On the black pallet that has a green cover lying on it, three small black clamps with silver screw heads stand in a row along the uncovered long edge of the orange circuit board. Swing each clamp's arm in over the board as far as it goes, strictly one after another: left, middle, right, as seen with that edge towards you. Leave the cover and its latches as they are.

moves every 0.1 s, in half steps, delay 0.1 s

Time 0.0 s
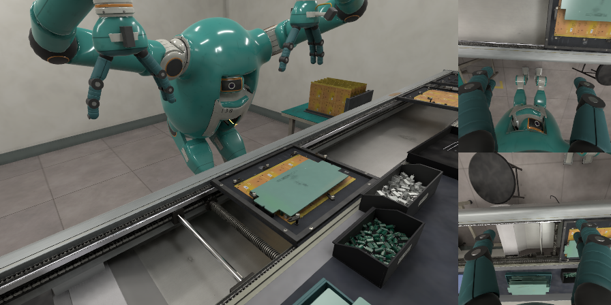C527 R452535375500600500578500563126t500425646i512574647m488574647e399510415 L548529442500600500422500437126t500575645i512426647m488426647e597495492

hold
Lt500492504i500504502m500504502
Lt500462511i500519507m500519507
Lt500430507i500542510m500542510
Lt500408489i500553507m500553507
Lt500421476i500549502m500549502
Li500530499m500530499
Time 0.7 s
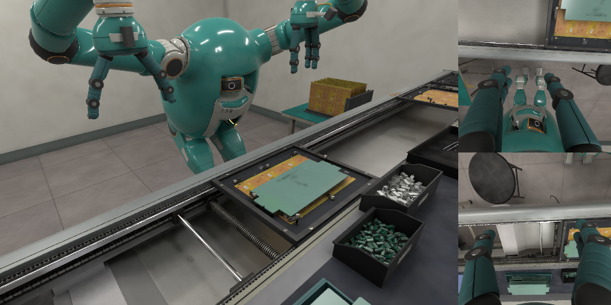C527 R452535376500600500578500563126t500425646i512574647m488574647e399510415 L548529441500600500422500437032t500510655i512461656m488461656e597495492

Lt500480487i500506500m500506500
Lt500489493i500509498m500509498
Lt500493495i500516490m500516490
Lt500508501i500518473m500518473
Lt500518503i500511456m500511456
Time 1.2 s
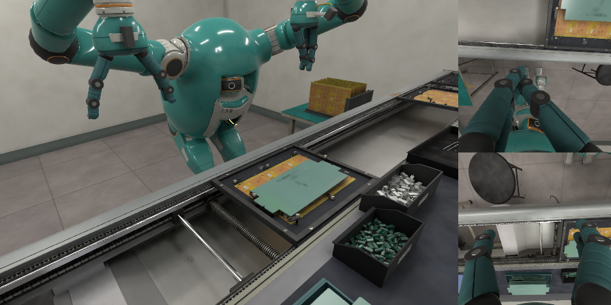C527 R452535376500600500578500563126t500425646i512574647m488574647e399510415 L548529441500600500422500437000t500480644i512479656m488479656e597495492

Lt500519503i500507459m500507459
Li500501475m500501475
Lt500523512i500503482m500503482
Lt500524516
Lt500518514i500504489m500504489
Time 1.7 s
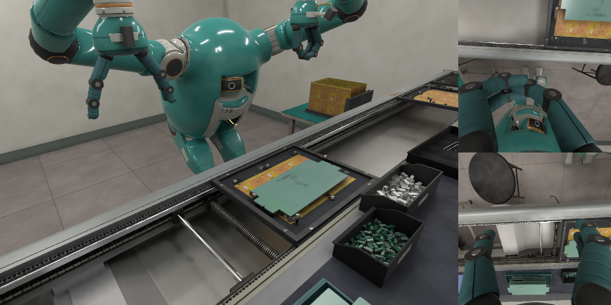C527 R452535376500600500578500563126t500425646i512574647m488574647e399510415 L548529441500600500422500437000t500473627i512484622m488484622e597495492

Lt500509504
Lt500510504
Lt500509504
Lt500509504
Lt500511509
Lt500512510
Lt500513512
hold
Lt500513512
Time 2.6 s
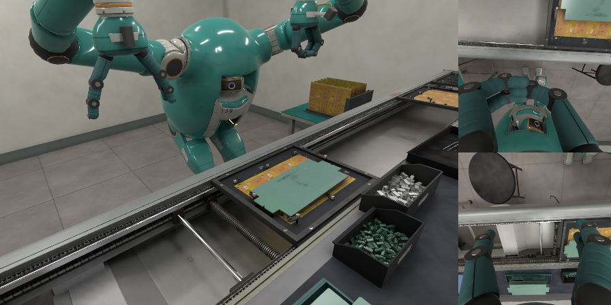C527 R452535376500600500578500563126t500425646i512574647m488574647e399510415 L548529441500600500422500437000t500476619i512486619m488486619e597495492

Lt500513512
hold
Lt500513512
Lt500510509i500504496m500504496
Lt500507503i500506502m500506502
Lt500512510i500499504m500499504
Lt500511509i500490506m500490506
Lt500513509i500489506m500488506
Lt500516512i500487506m500487506
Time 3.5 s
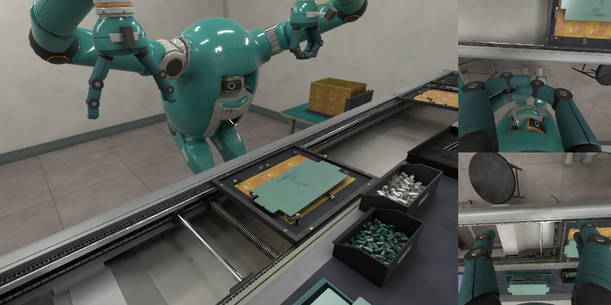C527 R452535376500600500578500563126t500425646i512574647m488574647e399510415 L548529441500600500422500437000t500484625i512484624m488484624e597495492

Lt500517513i500487505m500487505
Lt500518513i500487505m500487505
Lt500517508i500486504m500486504
Lt500515505i500486503m500486503
Lt500514504i500487503m500487503
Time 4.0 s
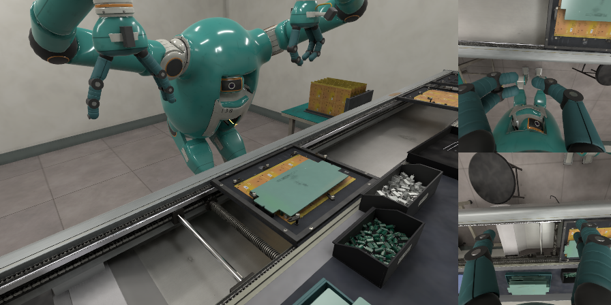C527 R452535376500600500578500563126t500425646i512574647m488574647e399510415 L548529441500600500422500437023t500507640i512467631m488467631e597495492

Lt500513502i500490502m500490502
Lt500512501i500493503m500493503
Lt500513501i500498503m500498503
Lt500511499i500506504m500506504
Lt500511499i500506504m500506504
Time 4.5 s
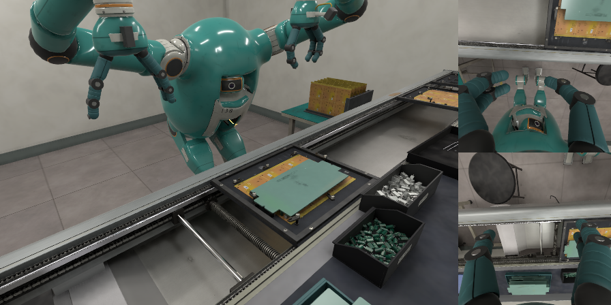C527 R452535376500600500578500563126t500425646i512574647m488574647e399510415 L548529441500600500422500437055t500527643i512454636m488455636e597495492

Lt500513499i500499503m500499503
Lt500513501i500488501m500488501
Lt500511502i500485500m500485500
Lt500508502i500487500m500487500
Lt500506502i500491500m500491500
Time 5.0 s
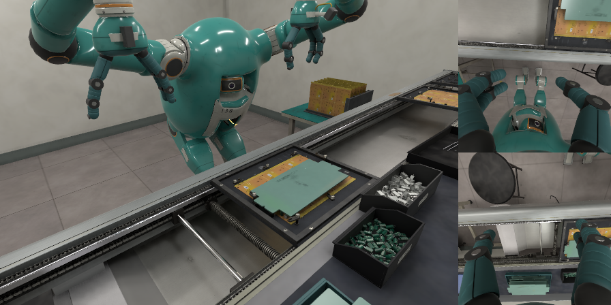C527 R452535376500600500578500563126t500425646i512574647m488574647e399510415 L548529441500600500422500437080t500544644i512447639m488447639e597495492

Lt500505501i500493501m500493501
Li500494501m500494501
Li500494501m500494501
Li500494501m500494501
Li500494500m500494500
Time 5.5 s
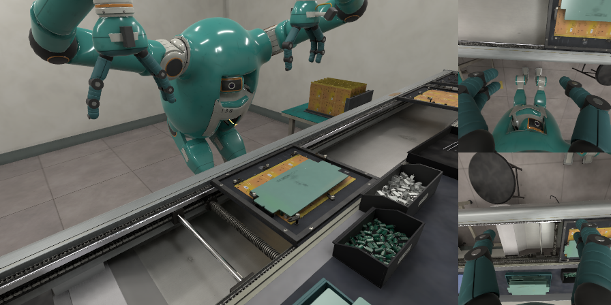C527 R452535376500600500578500563126t500425646i512574647m488574647e399510415 L548529441500600500422500437097t500550645i512436640m488436640e597495492

Li500494500m500494500
L501504498i500494500m500494500
L499510496498500499500t500499500i500494500m500495500e501494503
L499522491495500496500t500498500i500494500m500495500e502490507
L500534489494500494500t500498500i500494499m500494499
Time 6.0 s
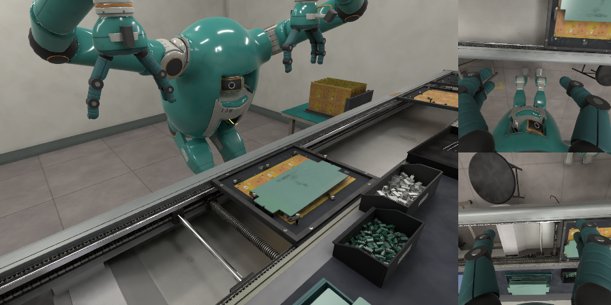C527 R452534375500600500578500563126t500425646i512574647m488574647e399509415 L547531441501600499422500437107t500550645i512426640m488427640e597495493

L499548485492500493500t500498500i500494499m500494499
L497556480490500492500i500494499m500494499e500514494
L496564475488500492500t500498499i500494499m500495499
L495568473487500489500i500494498m500495499
L497572473485500488500i500494498m500495498
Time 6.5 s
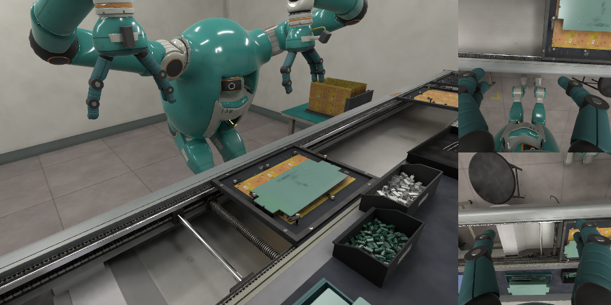C527 R452535376500600500578500563126t500425646i512574647m488574647e399510415 L547545435508599490422500437113t500547645i512416639m488418639e597498492

L500576475485500488500t500499500i500494497m500495498
L500572477485500488500t500499500i500494497m500495498
L497566478486500491500i500495497m500495499
L496558482488500492500i500495498m500496499
L499550485490500492500i500496498m500495498
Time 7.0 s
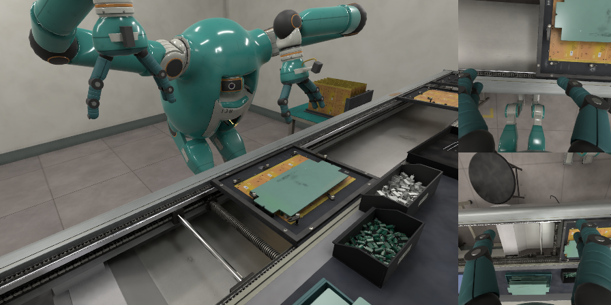C527 R452535376500600500578500563126t500425646i512574647m488574647e399510415 L547564428518596478422500437120t500546644i512408635m488409636e596506487

L498536487493500495500t500499499i500496498m500494497
L499524491495500496500t500498499i500496497m500494496
L499512496i500496497m500494496
Lt500499499i500496497m500494496
L500502500t500501499m500495496
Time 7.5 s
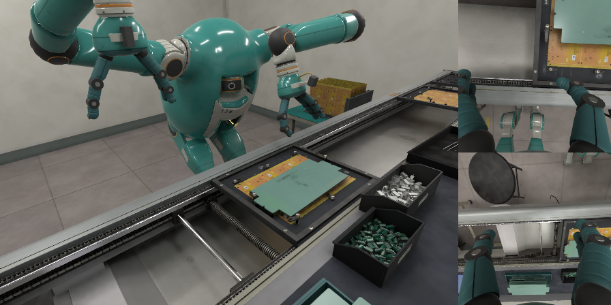C527 R452535376500600500578500563126t500425646i512574647m488574647e399510415 L546571426522594473422500437126t500544643i512401631m488399630e594510485

Li500498499
L500500500t500502499i500498499
Lt500510504i500497498m500496496
Lt500508504i500498499
Lt500508504
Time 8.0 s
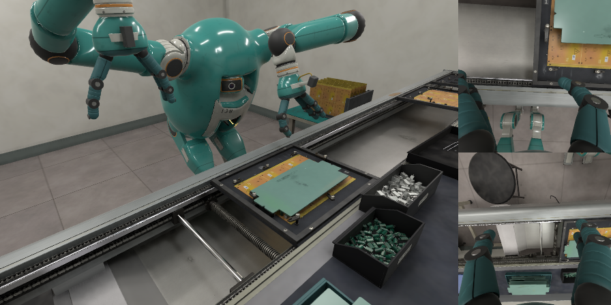C527 R452535376500600500578500563126t500425646i512574647m488574647e399510415 L546571426522594473422500437126t500550645i512397628m488400631e594510485

Lt500510502
Lt500511501
Lt500512500i500500499
Lt500513498
Li500498498
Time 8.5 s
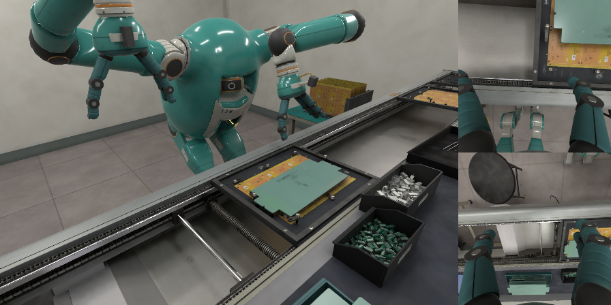C527 R452535376500600500578500563126t500425646i512574647m488574647e399510415 L546571426522594473422500437126t500566647i512398629m488398630e594510485

Li500496496
hold
hold
L504502501
L506506502501500498500
L509512503501498496500
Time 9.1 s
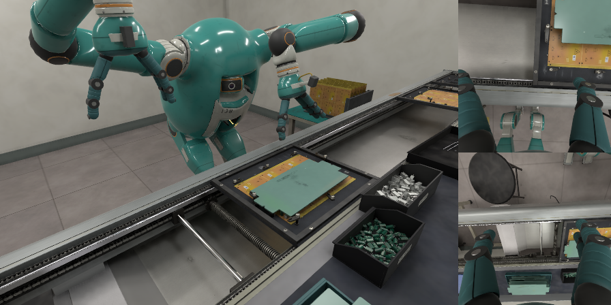C527 R452535376500600500578500563126t500425646i512574647m488574647e399510415 L547572426522594473422501437126t500574645i512398630m488398629e595510485

L511516506502498494500
L514518507502498494500
L514520507502498494500
L514520507502498494500
L511516506502498494500
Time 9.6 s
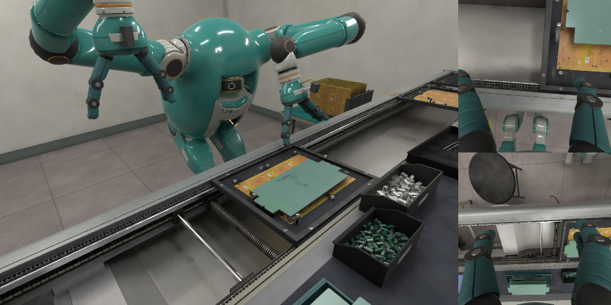C527 R452535376500600500578500563126t500425646i512574647m488574647e399510415 L550576428527593475423505436126t500574645i512398630m488398629e595512485

L507510505502498494500
L506508502
hold
hold
hold
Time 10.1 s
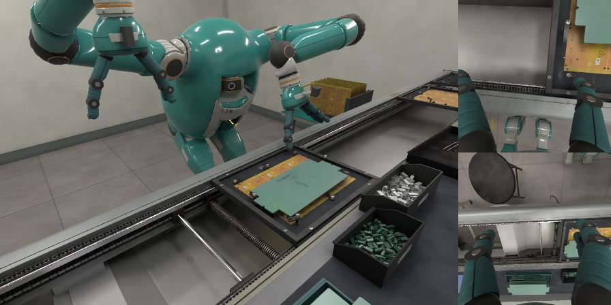C527 R452535376500600500578500563126t500425646i512574647m488574647e399510415 L552578428530592477424508435126t500574645i512398630m488398629e595513485

L499502502
L499508502
L499512502
L497514501
L497512501
L500508500
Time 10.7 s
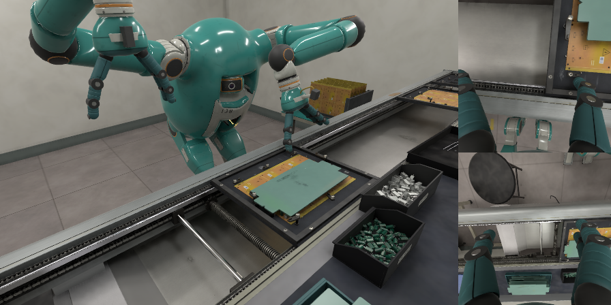C527 R452535376500600500578500563126t500425646i512574647m488574647e399510415 L552581429530592477424508435126t500574645i512398629m488398629e595514485

hold
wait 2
L503500499
L504500495
L505502493
L503502492
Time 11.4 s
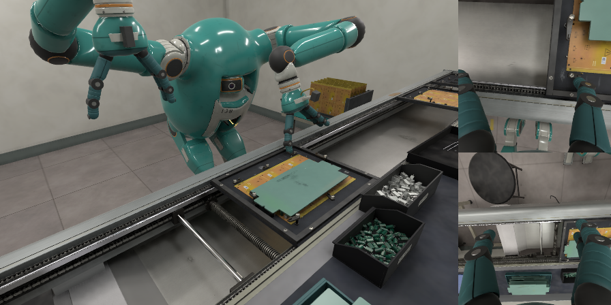C527 R452535376500600500578500563126t500425646i512574647m488574647e399510415 L552582428530592477424508435126t500574645i512398629m488397629e595515485

L503502492
L503500492
L505500493
L506500494
L508500494
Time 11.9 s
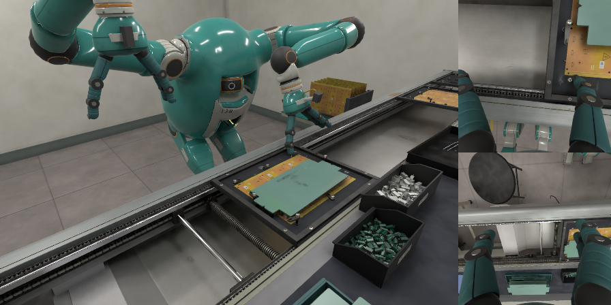C527 R452535376500600500578500563126t500425646i512574647m488574647e399510415 L553582427530593476424508435126t500574645i512398629m488397629e595515484

L508500494
L510500495
L510502495
L508500496
L507500498
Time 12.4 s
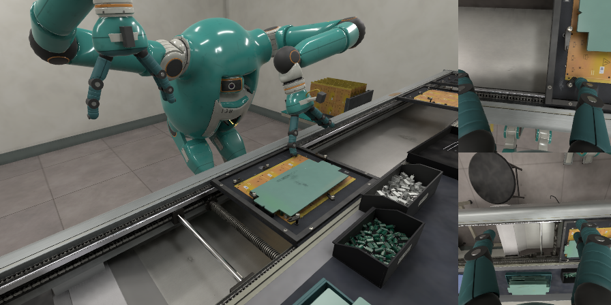C527 R452535376500600500578500563126t500425646i512574647m488574647e399510415 L555582425530593476424508435126t500576644i512397629m488397629e596515485

L504498499
L504500499
hold
L502500501
hold
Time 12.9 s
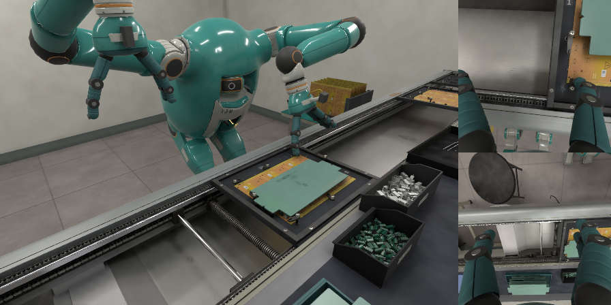C527 R452535376500600500578500563126t500425646i512574647m488574647e399510415 L556582425530592476424508435126t500575645i512397629m488397629e596515485

hold
hold
L503502499
L504500499e499492502
Re500498500 L506500502t500499500
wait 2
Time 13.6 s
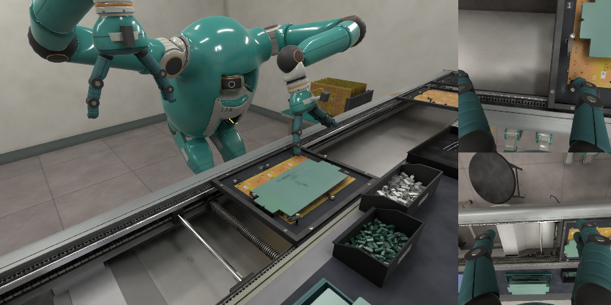C527 R452535376500600500578500563126t500425646i512574647m488574647e398509416 L557582425530592476424508435126t500576644i512397629m488397629e596514486

hold
hold
L496498499t500498501
L493496495e489490494
Re500500500 L487490493
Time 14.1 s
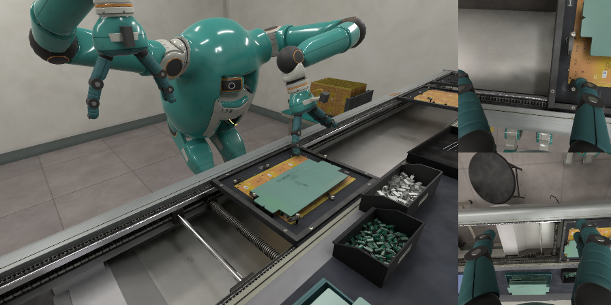C527 R452535375500600500578500563126t500425646i512574647m488574647e399510415 L557581425530593477424508435126t500576644i512397629m488397629e596515486

L481484493m500498498e485488488
L469486487
L456476474
L441488469i500498498
L432496465
